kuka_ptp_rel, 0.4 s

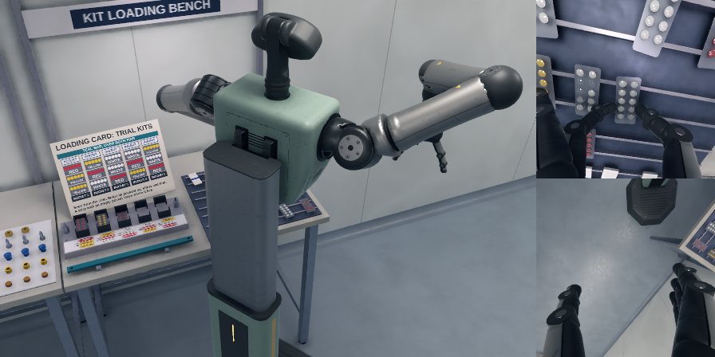R joints -27 128 32 129 -67 25 64, 411 -314 399, 0 0 -100, 0 100 0, 126, tips 0 -75 145, 23 74 147, 0 74 147, -23 74 147. L joints 37 63 -79 114 -62 -35 101, 320 303 31, 0 0 -100, -88 47 0, 25, tips 0 22 145, 23 -103 129, 0 -20 147, -23 -102 129. Torso joints 943. Base. Camera -956 -644 1312, 67 44 -60, 56 -83 1

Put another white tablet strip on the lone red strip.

L: GRIP(10.5)
L: SET_thumb({thumb_x 0.0, thumb_y -5.1, thumb_z 0.0})
L: SET_middle({middle_x 0.0, middle_y 2.7, middle_z -0.4})
